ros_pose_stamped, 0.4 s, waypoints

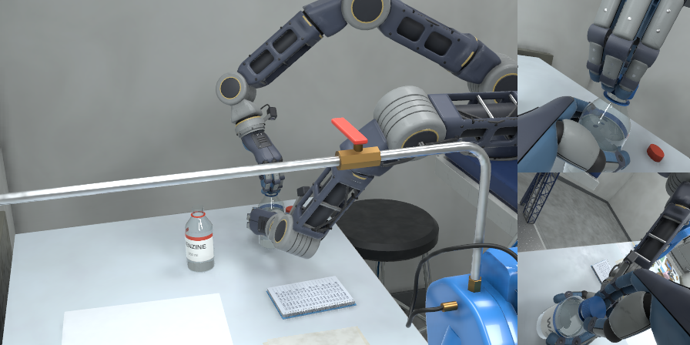R 724 -138 141, -1 0 -100, -32 95 0, 21, tips 11 22 105, 17 57 106, 4 54 105, -10 50 102. L 714 -153 64, -51 -79 -34, -84 54 0, 41, tips 13 -12 104, 18 -64 105, 5 -67 105, -10 -70 102. Camera 1086 1293 787, -21 -90 -38, -97 24 -2
right_pose: {position: {x: 0.7244, y: -0.1385, z: 0.1415}, orientation: {x: 0.162, y: -0.987, z: 0.001, w: 0.003}}
right_gripper: {position: 0.0210}
right_thumb: {thumb_x: 0.0109, thumb_y: 0.0216, thumb_z: 0.1046}
right_index: {index_x: 0.0174, index_y: 0.0567, index_z: 0.1057}
right_middle: {middle_x: 0.0036, middle_y: 0.0538, middle_z: 0.1049}
right_ring: {ring_x: -0.0104, ring_y: 0.0502, ring_z: 0.1024}
left_pose: {position: {x: 0.7141, y: -0.1529, z: 0.0638}, orientation: {x: 0.392, y: -0.718, z: 0.277, w: 0.504}}
left_gripper: {position: 0.0412}
left_thumb: {thumb_x: 0.0132, thumb_y: -0.0119, thumb_z: 0.1043}
left_index: {index_x: 0.0180, index_y: -0.0644, index_z: 0.1049}
left_middle: {middle_x: 0.0047, middle_y: -0.0669, middle_z: 0.1054}
left_ring: {ring_x: -0.0103, ring_y: -0.0699, ring_z: 0.1017}

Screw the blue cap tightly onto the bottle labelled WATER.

right_pose: {position: {x: 0.7248, y: -0.1393, z: 0.1402}, orientation: {x: -0.229, y: -0.973, z: 0.000, w: 0.001}}
right_gripper: {position: 0.0061}
right_thumb: {thumb_x: 0.0160, thumb_y: 0.0446, thumb_z: 0.0966}
right_index: {index_x: 0.0166, index_y: 0.0411, index_z: 0.1009}
right_middle: {middle_x: 0.0040, middle_y: 0.0479, middle_z: 0.1029}
right_ring: {ring_x: -0.0104, ring_y: 0.0509, ring_z: 0.1024}
left_pose: {position: {x: 0.7137, y: -0.1523, z: 0.0609}, orientation: {x: 0.393, y: -0.718, z: 0.276, w: 0.504}}
left_gripper: {position: 0.0263}
left_thumb: {thumb_x: 0.0098, thumb_y: -0.0268, thumb_z: 0.1023}
left_index: {index_x: 0.0176, index_y: -0.0564, index_z: 0.1041}
left_middle: {middle_x: 0.0046, middle_y: -0.0612, middle_z: 0.1044}
left_ring: {ring_x: -0.0105, ring_y: -0.0669, ring_z: 0.1014}
